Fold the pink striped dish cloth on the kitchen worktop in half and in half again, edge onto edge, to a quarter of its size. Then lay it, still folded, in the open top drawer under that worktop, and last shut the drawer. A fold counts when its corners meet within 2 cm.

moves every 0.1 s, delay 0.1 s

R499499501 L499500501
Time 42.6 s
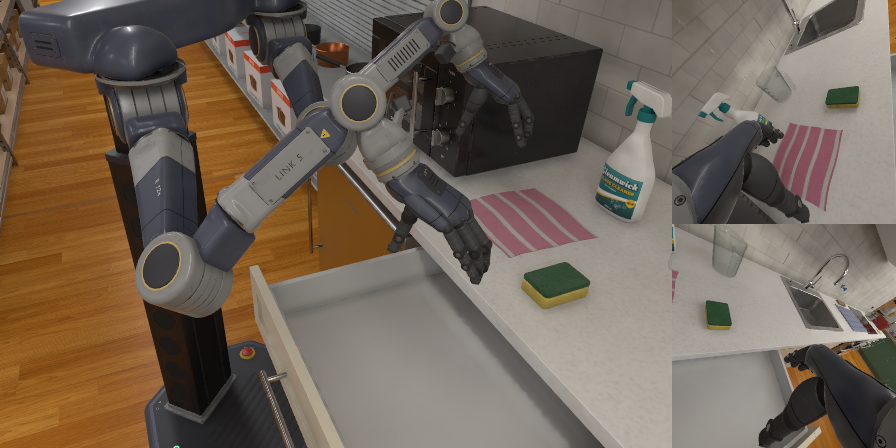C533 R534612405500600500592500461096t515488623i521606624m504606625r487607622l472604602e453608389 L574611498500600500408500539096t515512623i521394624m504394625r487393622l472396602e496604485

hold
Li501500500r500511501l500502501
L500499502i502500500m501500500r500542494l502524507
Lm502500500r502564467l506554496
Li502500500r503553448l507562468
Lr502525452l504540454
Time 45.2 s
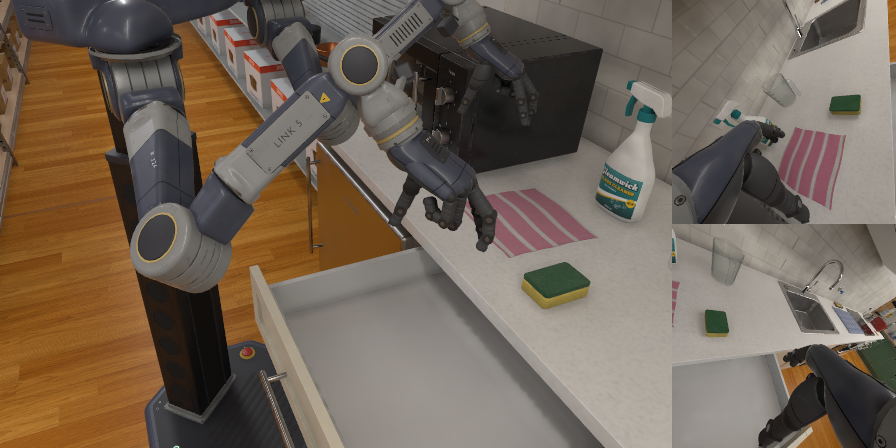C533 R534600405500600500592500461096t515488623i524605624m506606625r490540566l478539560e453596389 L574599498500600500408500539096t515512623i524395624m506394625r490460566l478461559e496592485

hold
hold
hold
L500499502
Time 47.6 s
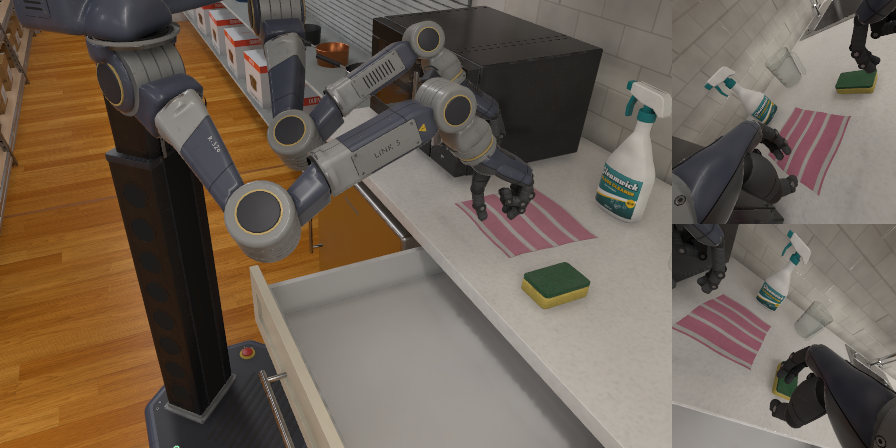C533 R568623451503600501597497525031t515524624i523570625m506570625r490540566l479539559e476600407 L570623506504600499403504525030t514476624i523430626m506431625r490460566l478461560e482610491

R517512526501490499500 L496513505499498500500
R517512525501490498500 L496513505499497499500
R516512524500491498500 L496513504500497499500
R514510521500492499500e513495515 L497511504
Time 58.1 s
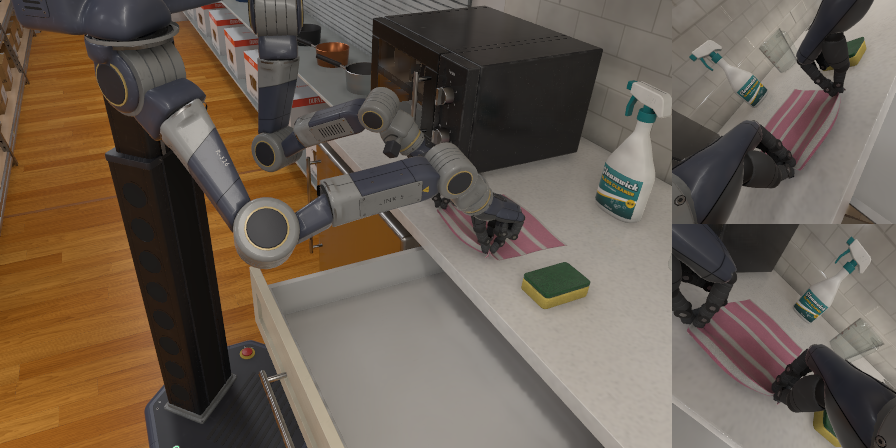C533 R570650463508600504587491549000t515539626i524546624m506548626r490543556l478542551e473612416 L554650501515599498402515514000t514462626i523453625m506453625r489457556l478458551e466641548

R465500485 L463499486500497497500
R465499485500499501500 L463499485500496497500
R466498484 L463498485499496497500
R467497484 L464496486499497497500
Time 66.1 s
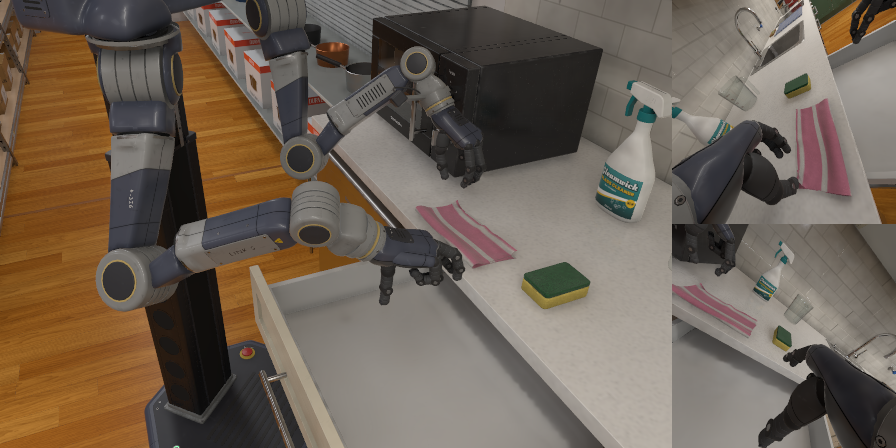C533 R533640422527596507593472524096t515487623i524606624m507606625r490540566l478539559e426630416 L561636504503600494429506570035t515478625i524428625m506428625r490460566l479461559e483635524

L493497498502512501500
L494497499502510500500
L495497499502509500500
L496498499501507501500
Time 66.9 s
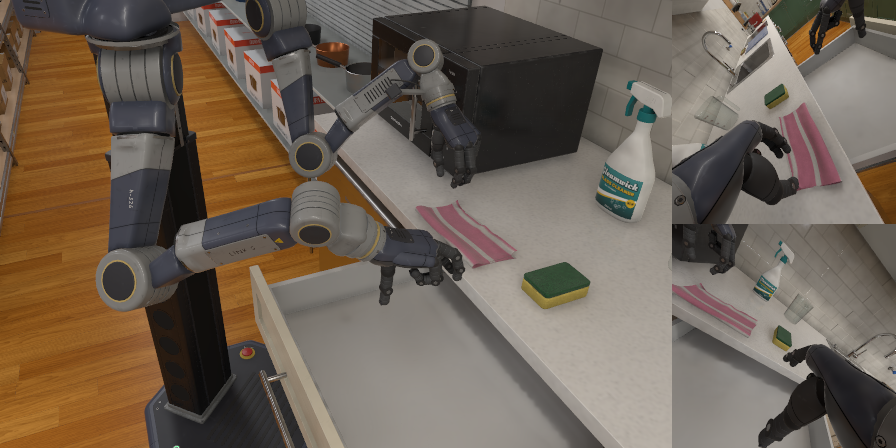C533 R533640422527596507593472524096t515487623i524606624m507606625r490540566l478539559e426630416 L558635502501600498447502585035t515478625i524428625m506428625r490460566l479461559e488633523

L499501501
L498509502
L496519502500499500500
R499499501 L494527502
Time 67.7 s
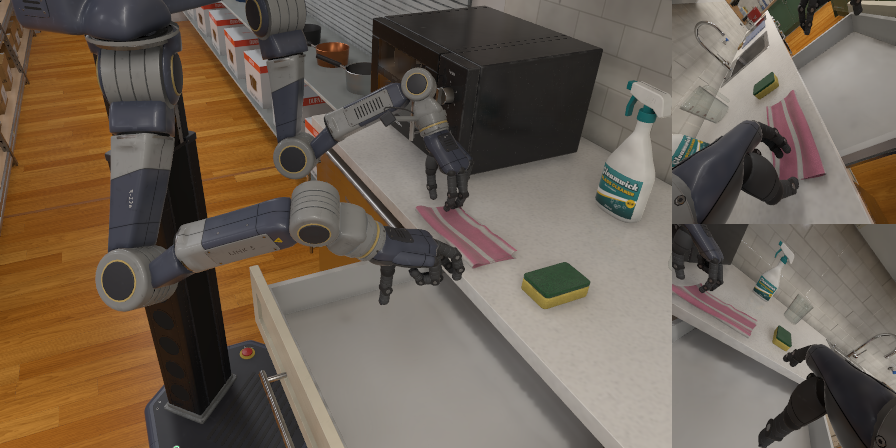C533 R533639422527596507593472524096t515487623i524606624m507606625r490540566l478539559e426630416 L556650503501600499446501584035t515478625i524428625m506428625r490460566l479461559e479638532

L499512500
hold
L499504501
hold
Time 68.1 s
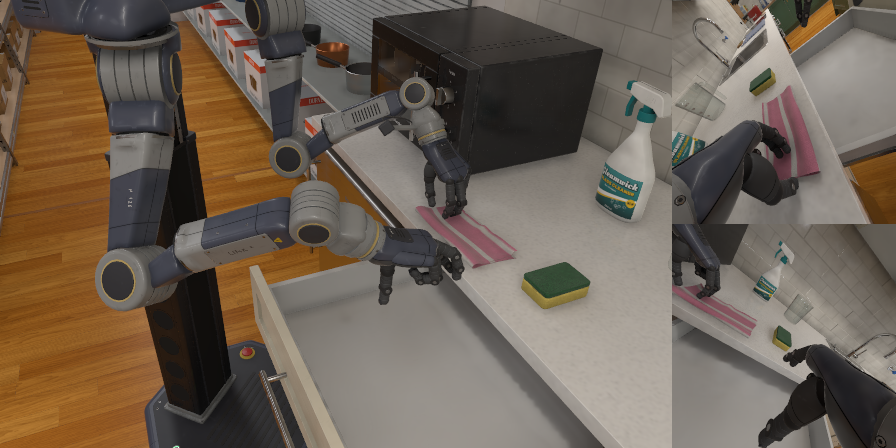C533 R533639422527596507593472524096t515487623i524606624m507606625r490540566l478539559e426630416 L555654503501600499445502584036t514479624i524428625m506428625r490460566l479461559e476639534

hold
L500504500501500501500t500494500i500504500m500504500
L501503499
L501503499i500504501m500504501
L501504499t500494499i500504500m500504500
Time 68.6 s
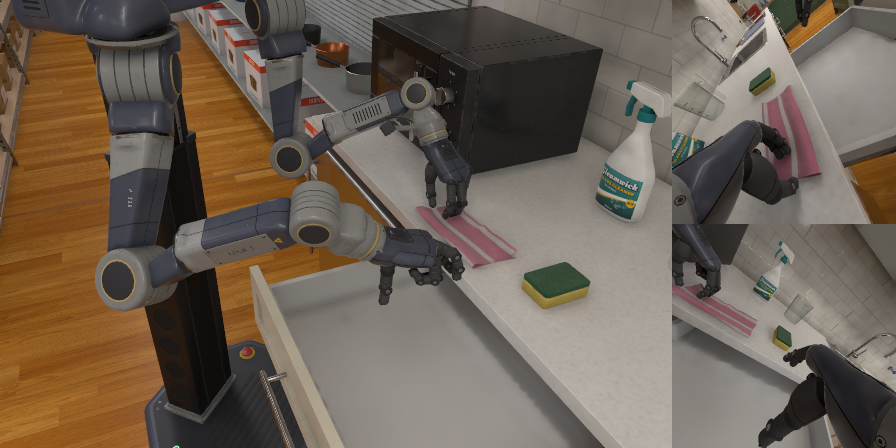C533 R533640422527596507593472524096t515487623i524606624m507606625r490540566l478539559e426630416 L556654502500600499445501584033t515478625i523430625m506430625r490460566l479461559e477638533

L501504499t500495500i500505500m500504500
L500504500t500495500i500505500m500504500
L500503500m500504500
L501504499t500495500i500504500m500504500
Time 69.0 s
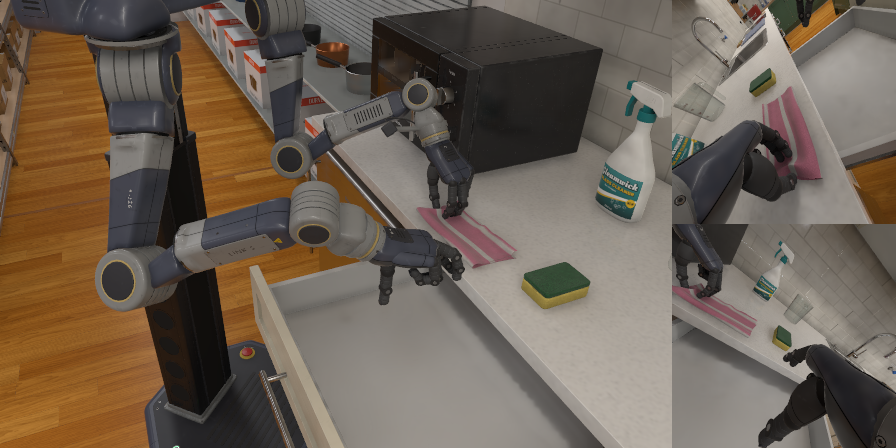C533 R533640422527596507593472524096t515487623i524606624m507606625r490540566l478539559e426630416 L556654501500600499445501584021t515472625i523436625m506436625r490460566l479461559e478638533

L501504499t501494499i500505500m500504500
L501504499t500493499i500504500m500504500
L502504498t500492499i500505500m500504500
L501504499t500495500i500504500m500504500
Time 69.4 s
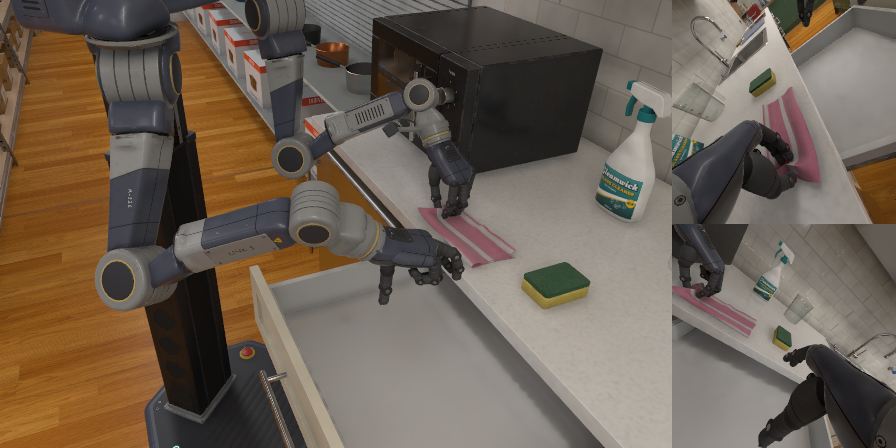C533 R533639422527596507593472524096t515487623i524606624m507606625r490540566l478539559e426630416 L557654500500600499445501584012t515469624i523442625m506441625r490460566l479461559e478638532

L501503500t500496500i500503501m500504501
L501504499500500499500t500494500i500504501m500504501
L501504498t500493499i500505500m500505500
L501504499t500493499i501505499m500505500
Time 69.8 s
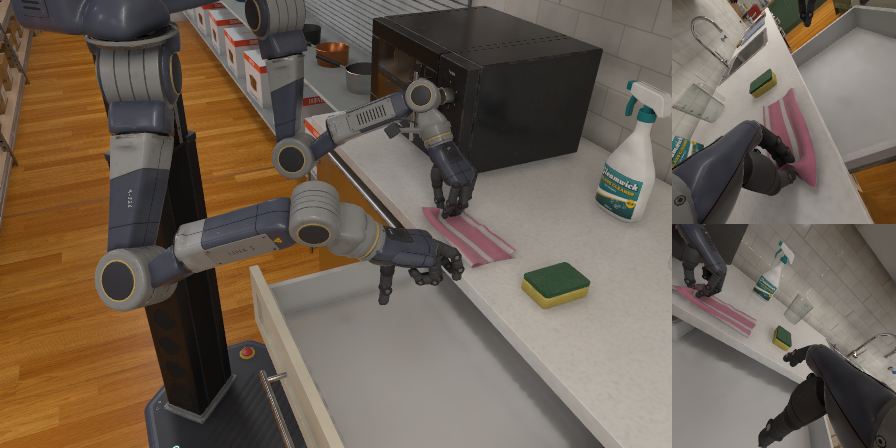C533 R533639422527596507593472524096t515487623i524606624m507606625r490540566l478539559e426630416 L558654499500600499445501584005t515466625i523447625m506445625r490460566l479461559e479638532

Lt500491499m500505500
Lm500505500
Lt501487496i498504498m499504497
Lt503469487i495513494m498513492r500500498l500499498
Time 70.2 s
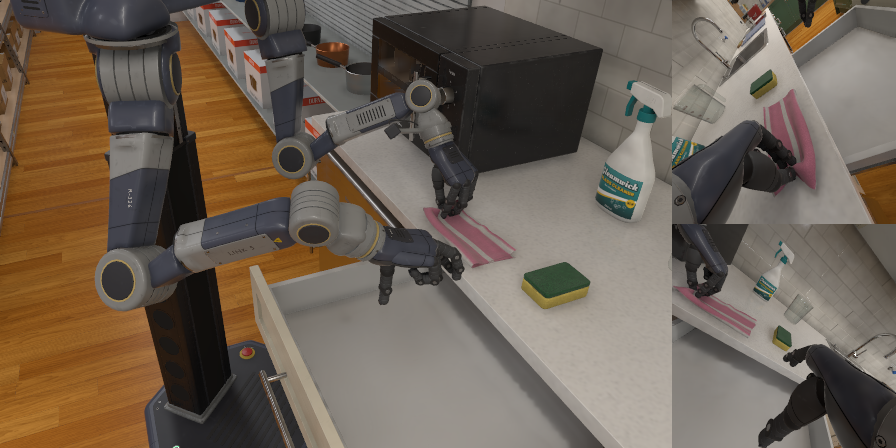C533 R533639422527596507593472524096t515487623i524606624m507606625r490540566l478539559e426630416 L558654499501600499445501584000t514466626i525451625m507450626r490460566l479461559e479638531

Lt506454475i492520490m497520487r500500497l501500497
Lt508451471i491522488m497522486
Li490520489r500500497l501499497
L500504501499500500500t508452471i491521488r500500497l501499498
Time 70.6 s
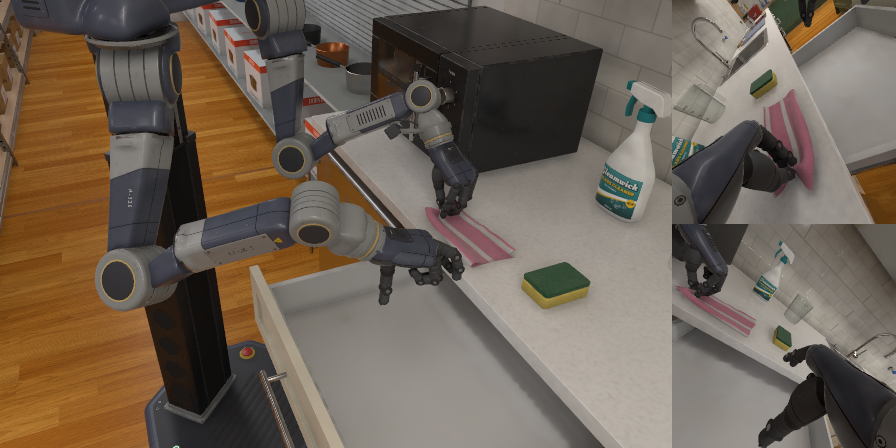C533 R533639422527596507593472524096t515487623i524606624m507606625r490540566l478539559e426630416 L558654499501600499445501584000t514464625i526453625m507451625r490460564l479461557e479638531

L500501501498501499500t508452471m497522486l500500498
L500497500497501498500i491522488r500500497l500500498
L501492499494500497500l500500498
L501486497493500496500t508451471m497522485r500499497l500499498e498499498
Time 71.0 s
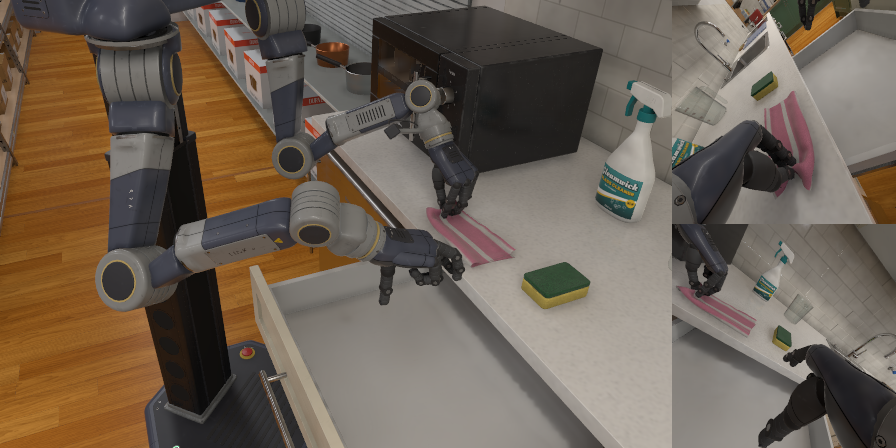C533 R533640422527596507593472524096t515487623i524606624m507606625r490540566l478539559e426630416 L558653498503600497446504584000t514464625i524452625m506451625r490460560l479461554e478638532

L503482493494500496500l500499498
L504480489496500497500r500499498
L504482490l500499499
L504486491r499499499
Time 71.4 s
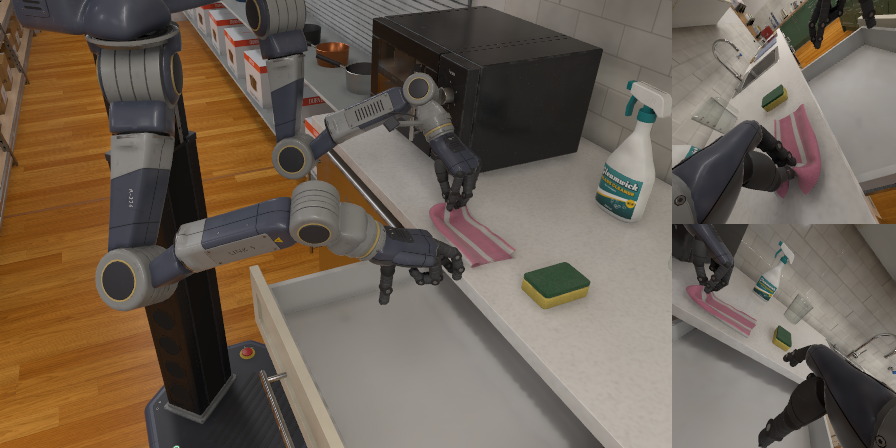C533 R533639422527596507593472524096t515487623i524606624m507606625r490540566l478539559e426630416 L560646495508599488446514583000t514464625i524452625m506452626r490459558l479459552e479637530

L502492495
Lr500499499
Lr500499499
hold
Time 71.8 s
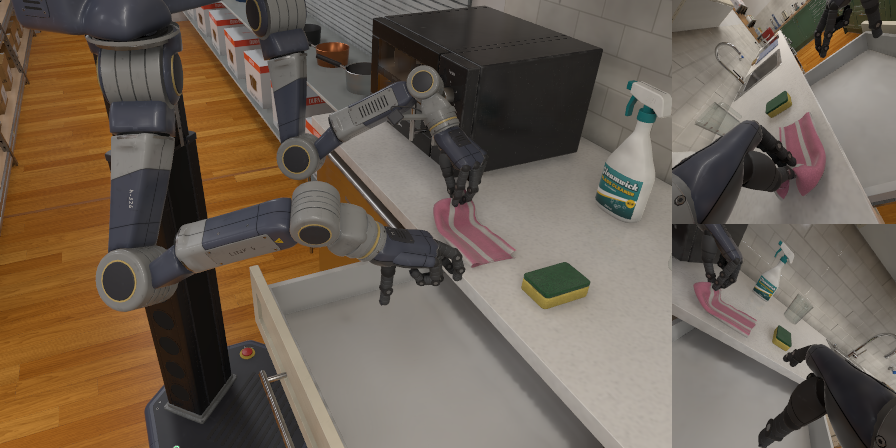C533 R533640422527596507593472524096t515487623i524606624m507606625r490540566l478539559e426630416 L561642492508599488446514583000t514464625i524452625m506452626r490458557l478459551e481636526

Lr500499499
hold
L500499499
L504496491
L507494483500501500500
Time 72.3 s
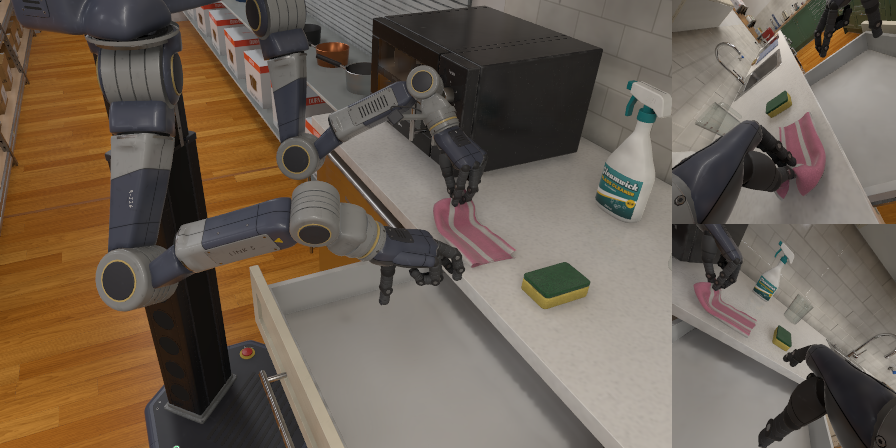C533 R533640422527596507593472524096t515487623i524606624m507606625r490540566l478539559e426630416 L561642492508599488446514583000t514464625i524452625m506452626r490457556l478459551e481636526

L510494476
L512497472501501500500
L512504471500503500500
L512510473500505500500
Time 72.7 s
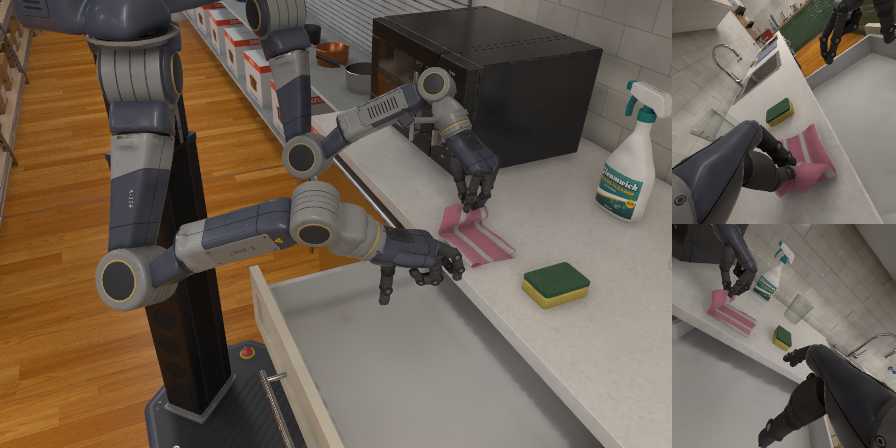C533 R533640422527596507593472524096t515487623i524606624m507606625r490540566l478539559e426630416 L566641482507599489447513584000t514464625i524452625m506452626r490457556l478459551e486632520

L510514478500505500500
L507516483499504499500
L504515490499503499500
L501512496500502500500
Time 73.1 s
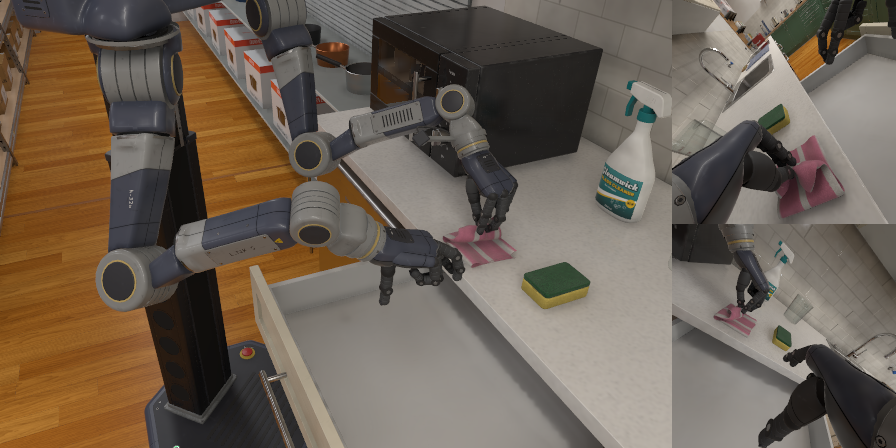C533 R533640422527596507593472524096t515487623i524606624m507606625r490540566l478539559e426630416 L571647471506599488453513587000t514464625i524452625m506452626r490457556l478459551e489629517

L500506499500501500500
L499502500
L499500501
hold
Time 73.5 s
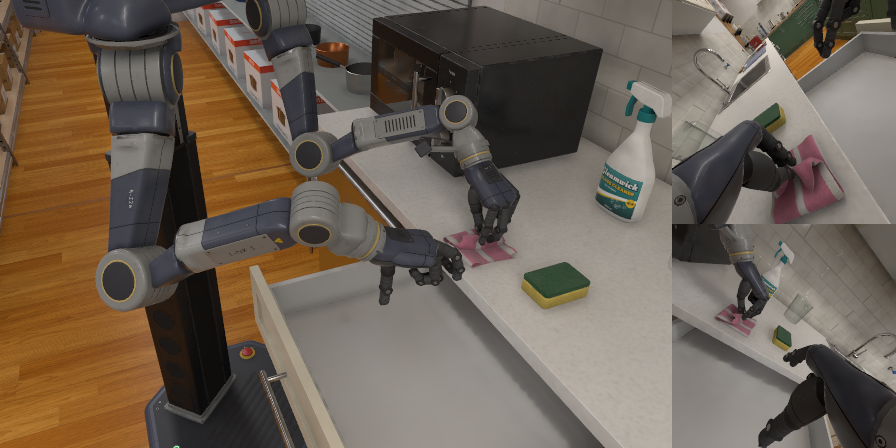C533 R533640422527596507593472524096t515487623i524606624m507606625r490540566l478539559e426630416 L571650469506599488455513588000t514464625i524453625m506452626r490457556l478459551e490630517

hold
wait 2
R489500496500501499500 Lt507454473i492520489m497520486
R477501491 Lt505471487i497507496m499507493r500502502l500500501
R464503488500502498500 Lt502498497i500488501m500488499r500501505l501502506
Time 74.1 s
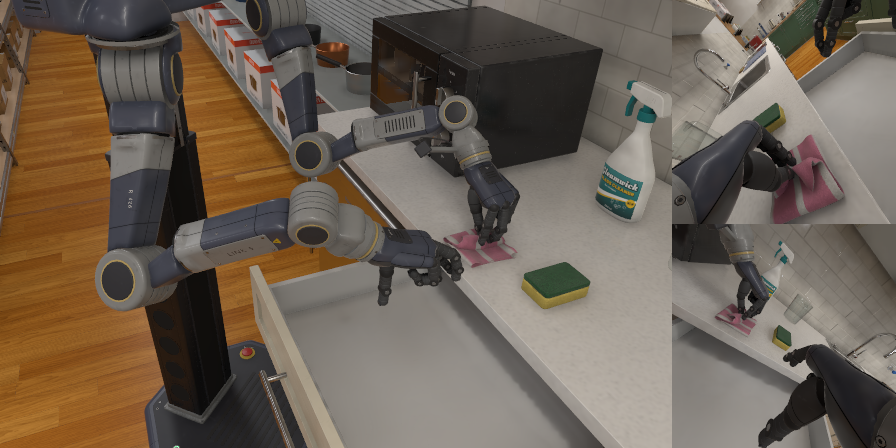C533 R531640421527596507593472523096t515487623i524606624m507606625r490540566l478539559e424631418 L571650469506599488455513588000t514464625i524452625m506452626r490457556l478459551e490630517

R455504484500502498500e474513539 Lt501512499i501482500m500481500r500502509l501502508
R452504482501502498500e482512544 Lt501516500i499479500m500479501
R452504482501502498500e501514554 Lt500517501i499483499m500485501
R452503483500502498500e521512557 Lt500507500i499493500m500495500r500500502
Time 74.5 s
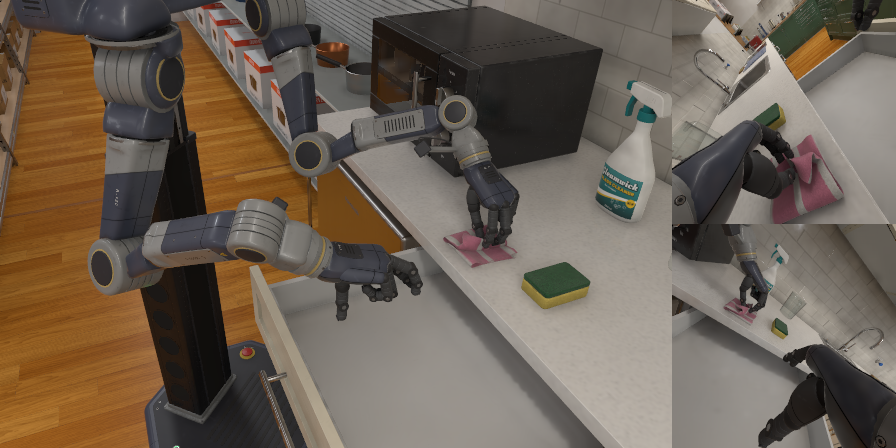C533 R513641414532595506593468520096t515487623i524606624m507606625r490540566l478539559e415637436 L571650469506599488455513588020t515470624i525436625m506434625r490459564l479461558e490630517

R452503483500502499500e527507544 L500500501499500500500t500501500
R451505483501502499500e521502525 L501501499497500498500i500502501m500502500
R450505482501501499500e512500511 L501501496495500497500
R450505481500502499500 L501500492496500498500i500501500
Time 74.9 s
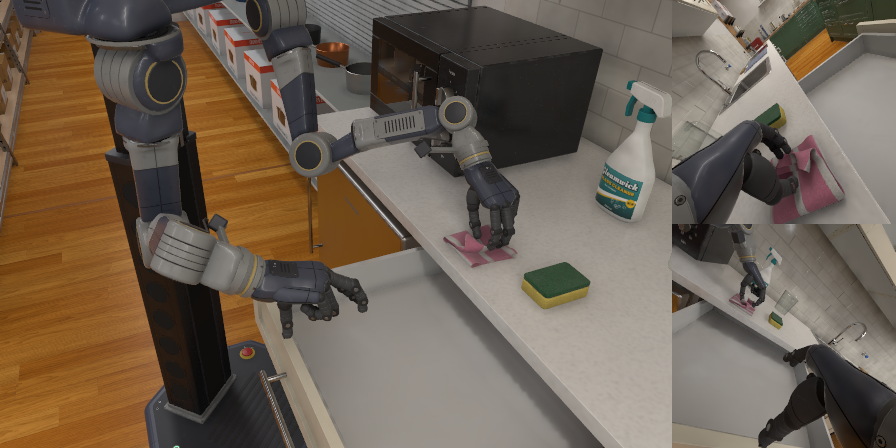C533 R493643406536593506592464516096t515487623i524606624m507606625r490540566l478539559e425641457 L572650469507599486455516588033t515477624i524429625m506429625r490459566l479461559e489630517

R451505482500502499500 L502500488e501496493
R451505481501502499500 L503500487e502495490
R453507482501502499500e497500485 L503500487
R458518485e502500491 L503500487
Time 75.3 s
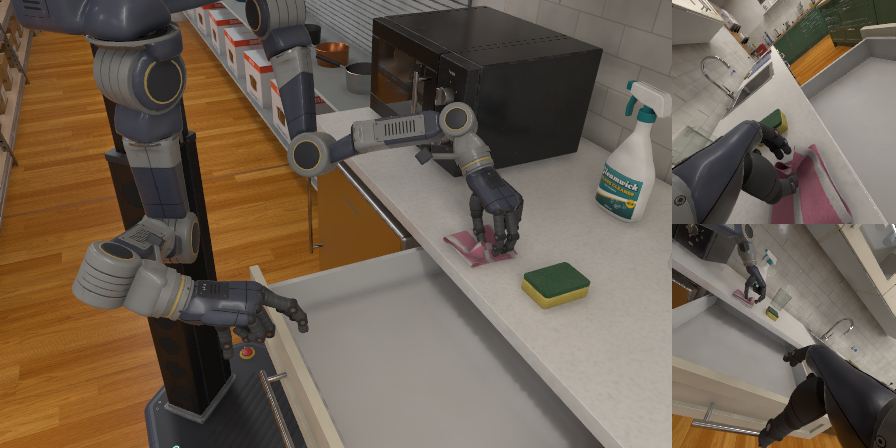C533 R472645398539592505591461513096t515487623i524606624m507606625r490540566l478539559e426641456 L573651464509598483456519587031t515477624i524430625m506430625r490459566l479461559e489629516

R466531490500501502500e505500496 L503499488
R477541496500501504500 L504499489
R486546502500500505500 L505499489
R489548503499500506500 L505501489
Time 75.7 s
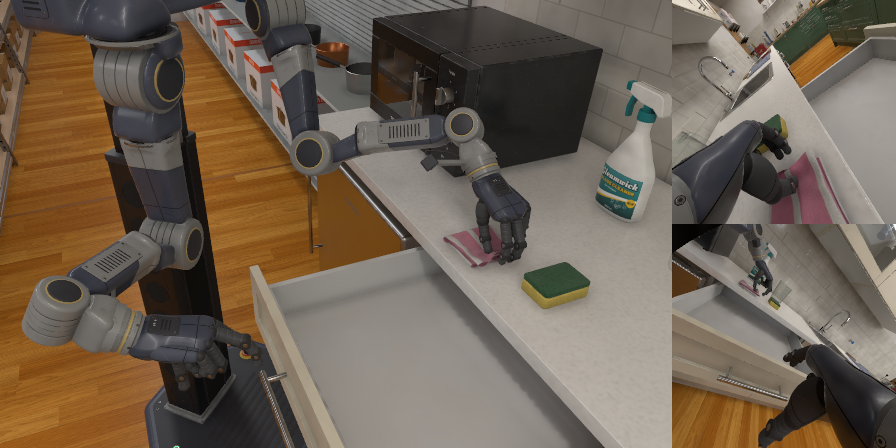C533 R458655393538592504592461510096t515487623i524606624m507606625r490540566l478539559e428641455 L574651459508598483456519588031t515477624i524430625m506430625r490459566l479461559e491627513

R491549503499500506500 L505500490
R491549503499499505500 L503496494
R491547503499500505500 L501491497
R492538503499500505500 L500485499
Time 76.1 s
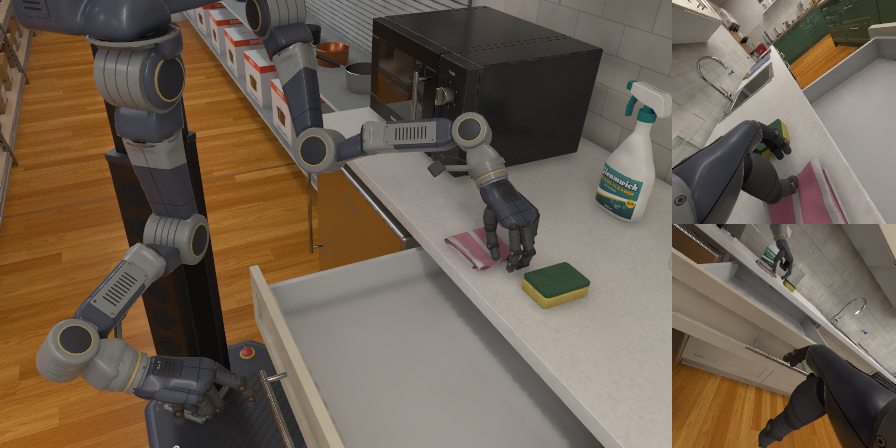C533 R453677394531595504594468511096t515487623i524606624m507606625r490540566l478539559e429641458 L576651454508598483456519588031t515477624i524430625m506430625r490459566l479461559e493625510

R494527503 L499479502
R497513501499500502500 L497476508501500500500
L495478514502500501500
R500499501 L492485522504500502500
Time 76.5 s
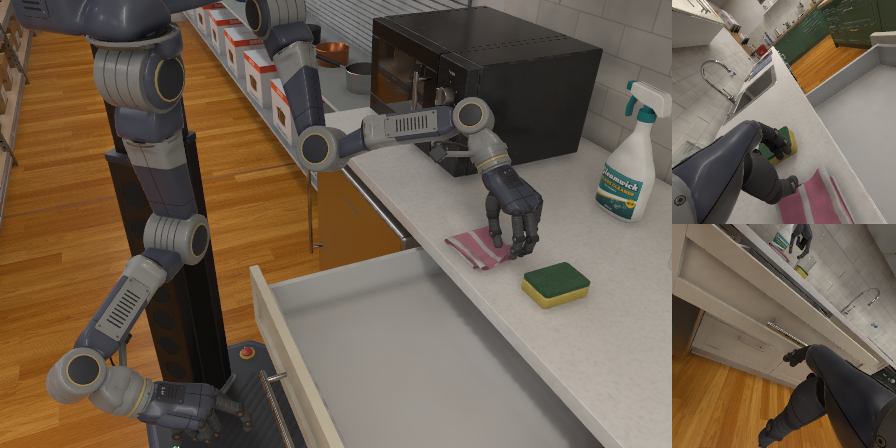C533 R450693394526596503596474511096t515487623i524606624m507606625r490540566l478539559e429641458 L576642454509598483456519588031t515477624i524430625m506430625r490459566l479461559e494623509

L490493528505500503500
L489498530505500503500
L489498529505500503500
L491498524505500503500
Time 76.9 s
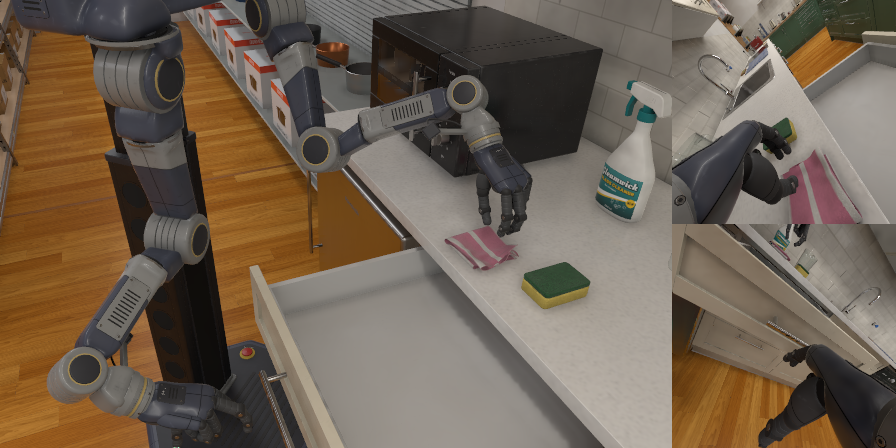C533 R450692394526597503596474511096t515487623i524606624m507606625r490540566l478539559e429641458 L572638465506599490455512588031t515477624i524430625m506430625r490459566l479461559e494625511

L493498517503500502500
L496499509502500501500
L499500504
hold
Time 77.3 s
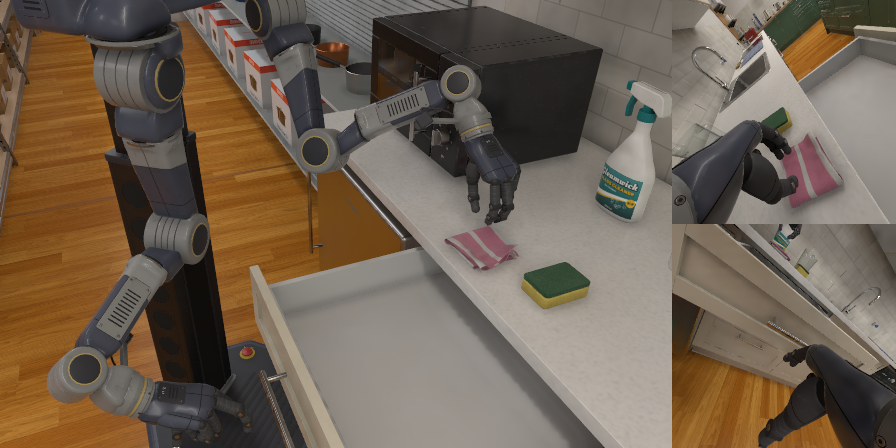C533 R450692394526597503596474511096t515487623i524606624m507606625r490540566l478539559e429641458 L569638473503600495454506589031t515477624i524430625m506430625r490459566l479461559e494626513

hold
hold
L505505501502500502500t500496500i500502500m500502500e505494495
L512512500505499503500t501483496i499508498m500508497r500500498l500500499
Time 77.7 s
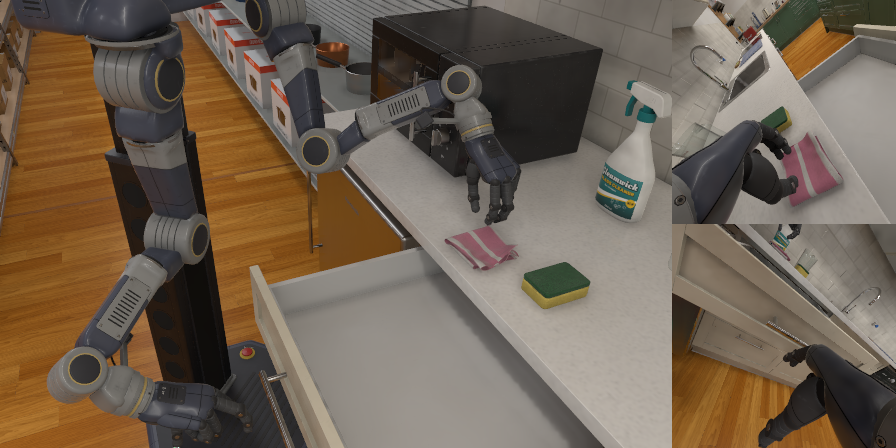C533 R450692394526597503596474511096t515487623i524606624m507606625r490540566l478539559e429641458 L570638473502600496454505589031t515477624i524430625m506430625r490459566l479461559e494626513

L517517499508498504500t500494499i500503499m500503499r500501500l500501500
L519520499508498504500t502482495i499510498m500509497r500500498l500500498
L513520498505498503500t499508502i501497501m500497502r500500501l500500501
L506517496
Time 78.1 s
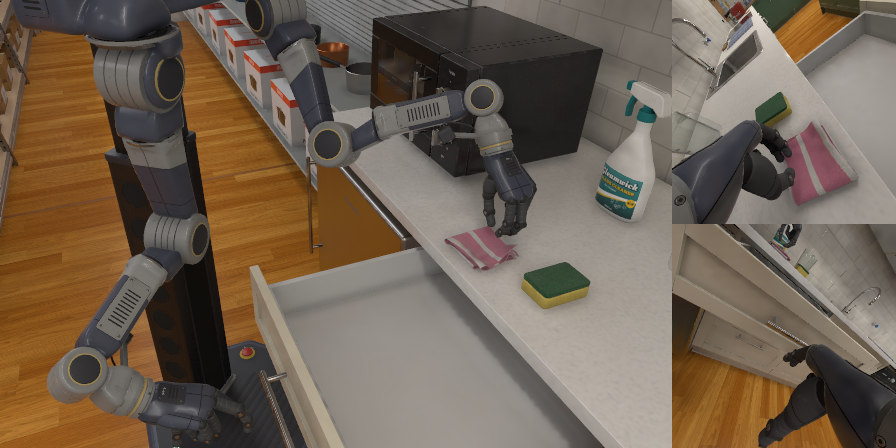C533 R450692394526597503596474511096t515487623i524606624m507606625r490540566l478539559e429641458 L577647472496600507452492588010t516462621i523438624m506437623r490460564l479461558e500621510

L503511493t499512503m500495502
L503506491i500498501
L503505492
L503505494
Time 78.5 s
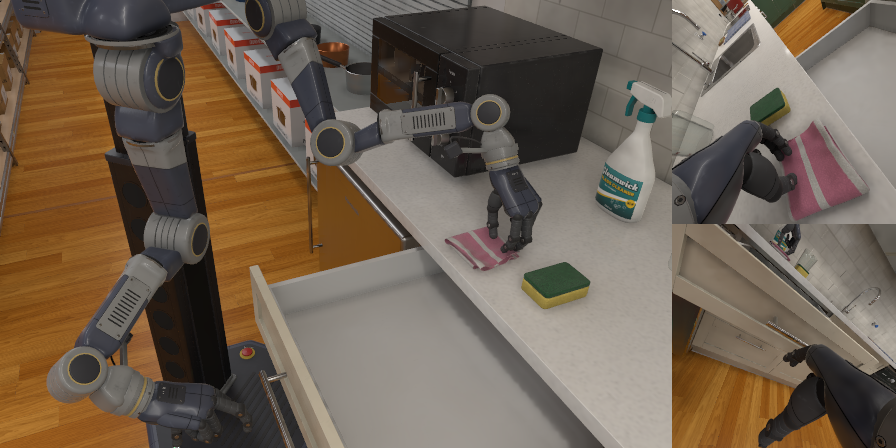C533 R450692394526597503596474511096t515487623i524606624m507606625r490540566l478539559e429641458 L579651469495600507452491587025t515473624i524433625m506433625r490460566l479461560e501620510

L502496497
L499484501
L493473508498501499500
L488468515496502497500
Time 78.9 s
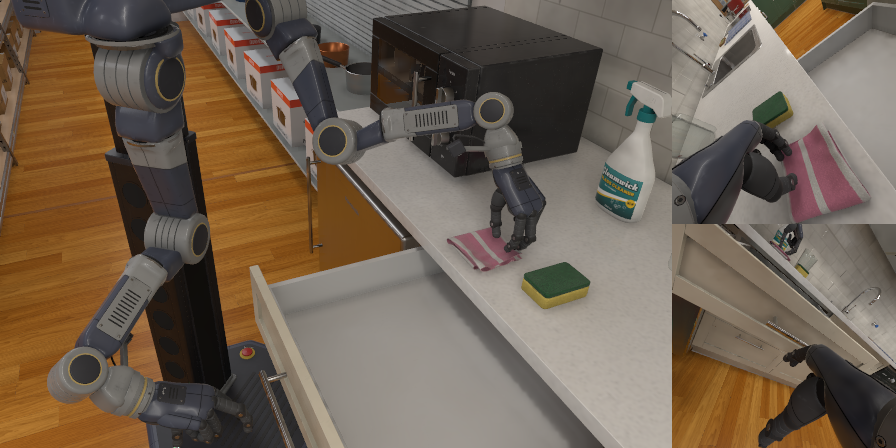C533 R450692394526597503596474511096t515487623i524606624m507606625r490540566l478539559e429641458 L579648468496600507452492587025t515473624i524433626m506433625r490460566l479461560e502619509

L482471524494503496500
L478478529492503497500e486513507
L480484525493503497500
L485489518496502498500
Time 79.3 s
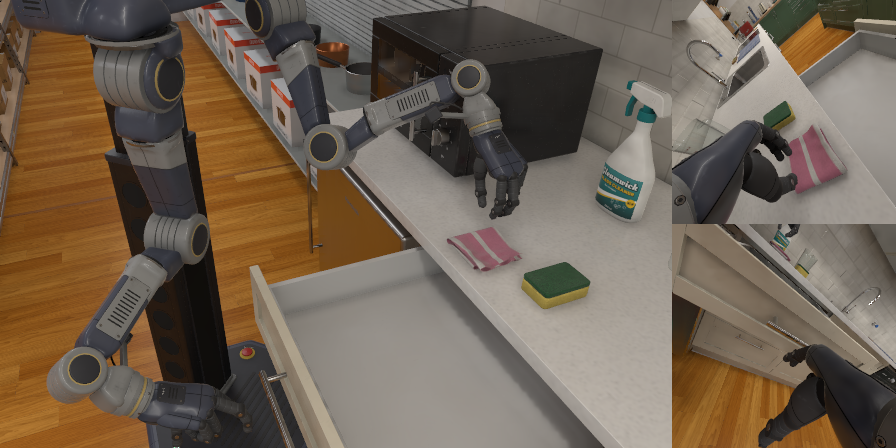C533 R450692394526597503596474511096t515487623i524606624m507606625r490540566l478539559e429641458 L572636478502600497455503589025t515473624i524433626m506433625r490460566l479461560e498623512

L492495510498501500500
hold
hold
L500499501500500500500
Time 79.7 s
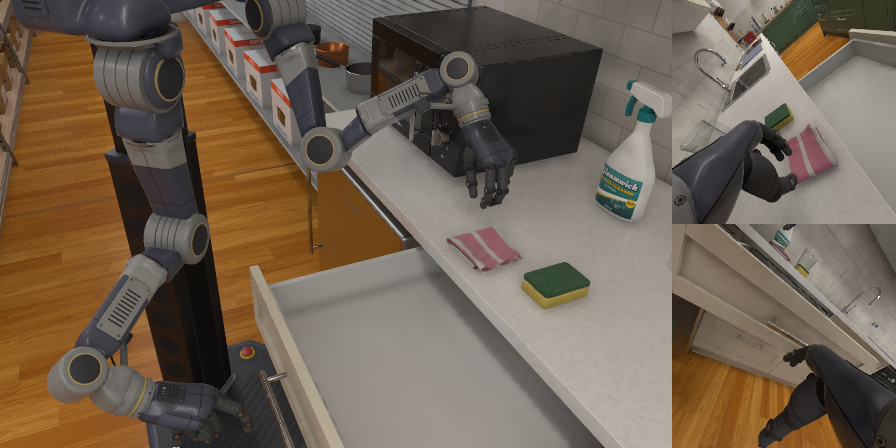C533 R450692394526597503596474511096t515487623i524606624m507606625r490540566l478539559e429641458 L569635481503600494457506590025t515473624i524433626m506433625r490460566l479461560e495625513

hold
hold
L499510500
L499520498500501500500
L498527497
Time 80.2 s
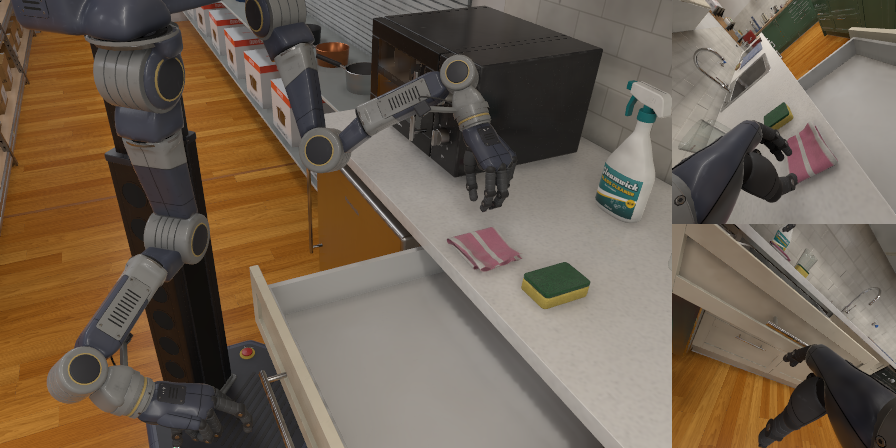C533 R450692394526597503596474511096t515487623i524606624m507606625r490540566l478539559e429641458 L569636481503600494456507590025t515473624i524433626m506433625r490460566l479461560e495626514

L498529497500501499500
L498528499
L499522500
L499516500
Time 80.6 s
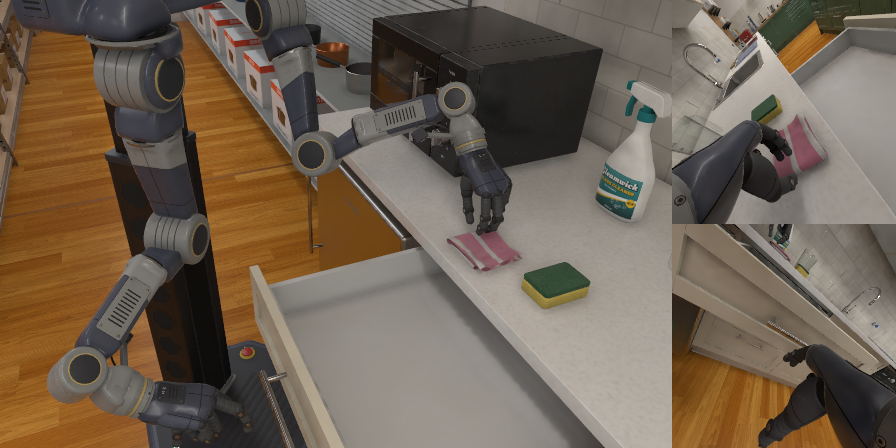C533 R450692394526597503596474511096t515487623i524606624m507606625r490540566l478539559e429641458 L569650479503600495458506590025t515473624i524433626m506433625r490460566l479461560e491630518

L499511501
L499506501
hold
hold
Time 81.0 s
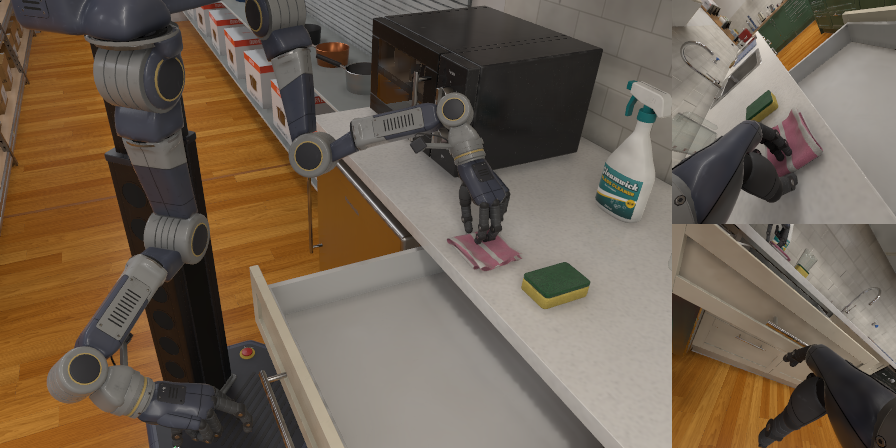C533 R450692394526597503596474511096t515487623i524606624m507606625r490540566l478539559e429641458 L569654479503600494458506590025t515473624i524433626m506433625r490460566l479461560e489631520

L500502500499501500500t500495500i500506500m500505500
L501503499
L501503498499500500500t500494500i500506500m500505500
L501504497t500494500i500507500m500505500
L501504497499500500500t500494500i500506500m500505500
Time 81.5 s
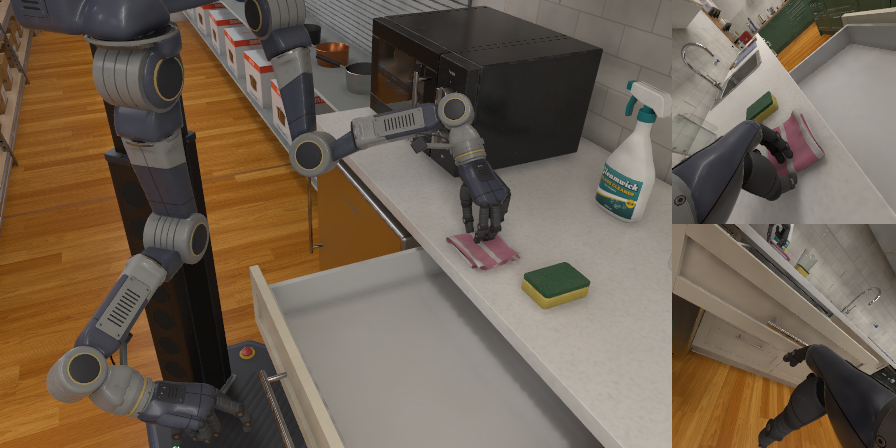C533 R450692394526597503596474511096t515487623i524606624m507606625r490540566l478539559e429641458 L569654478503600493458508591019t515472625i524438626m506438625r490460566l479461560e490631519

L501504498499500499500t500493499i500507499m500505500
L501504498t500491499i500507499m500505500
L500504498499500500500t500492499i500506499m500505500
L500504497498500500500i500505500m500505500
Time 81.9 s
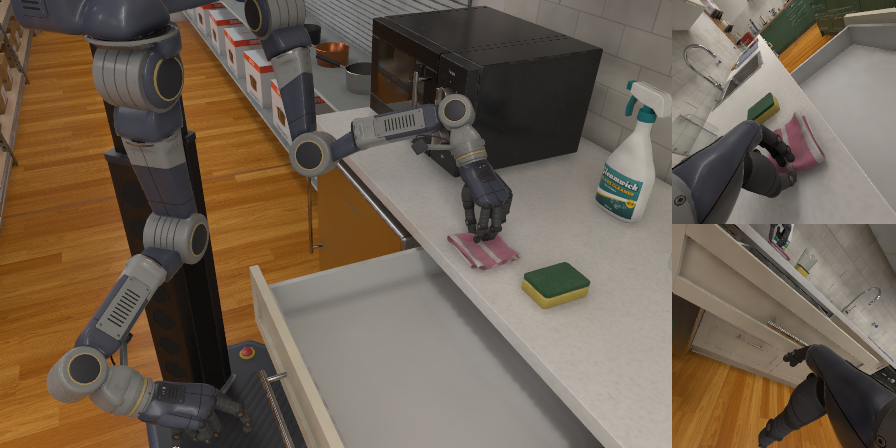C533 R450692394526597503596474511096t515487623i524606624m507606625r490540566l478539559e429641458 L570653477504600492458509590009t515468625i524446625m506443625r490460566l479461560e490631519

L501504498t501493499i499505499m500505500
L501504498499500499500t501492499i499505499m500505500
L501504498499500499500m500505500
Lt501488497i498505498m500504498
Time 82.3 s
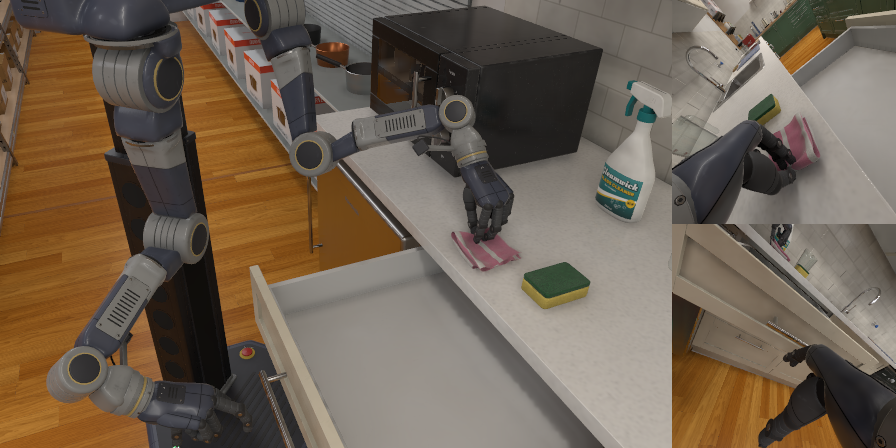C533 R450692394526597503596474511096t515487623i524606624m507606625r490540566l478539559e429641458 L570653476505599491458511590002t515467625i524449626m506449626r490460566l479461560e490631519

L500505499498500500500t504470488i495514494m498512493r500500498l500500498
Lt506455476i492521489m497519487r500500497
Lt508453472i493523488m496520486l501500497
Lr500500497l501499497
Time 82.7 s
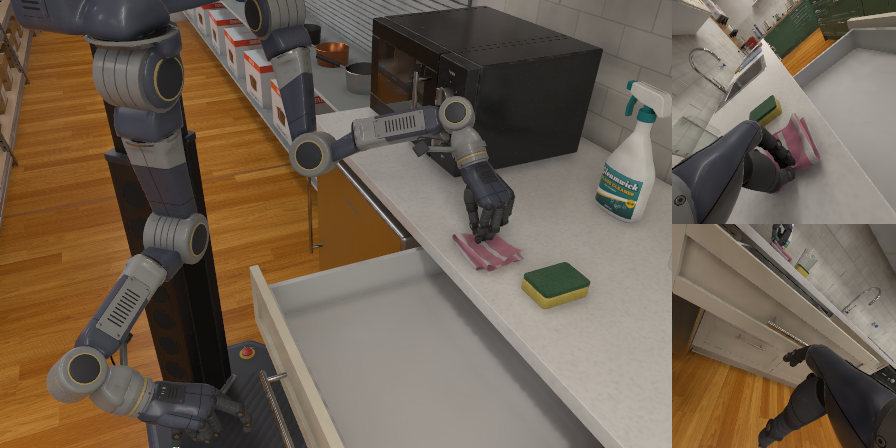C533 R450692394526597503596474511096t515487623i524606624m507606625r490540566l478539559e429641458 L571653475505599489458512590000t514464625i523452625m508451625r490460564l479461558e489631519

Li492521488r500500497
L499504501l500500498
L499502501t508454472r500500497l500500498e498499498
L499497500499501499500l500500498e498499497
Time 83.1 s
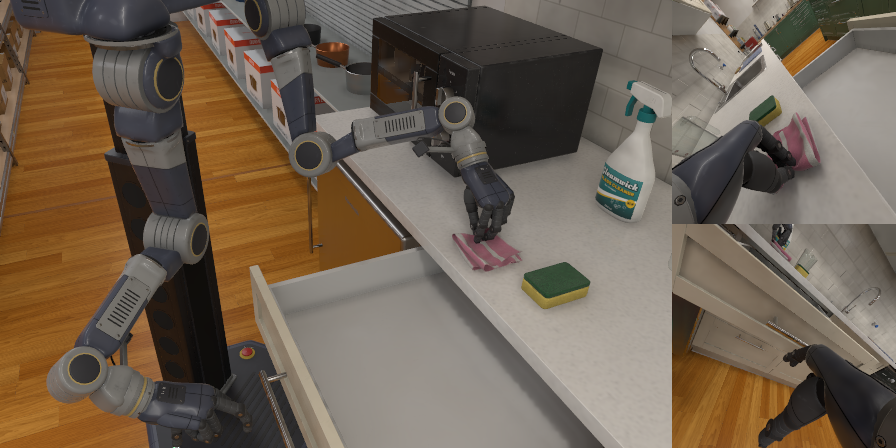C533 R450692394526597503596474511096t515487623i524606624m507606625r490540566l478539559e429641458 L571654475505599489458512590000t514463625i524452625m506453624r490460561l479460555e489631519

L499490500497501498500r500499497l500499498
L500482500496500498500l500499498
L499476499495500498500l500499498
L499470496495500498500r499499499
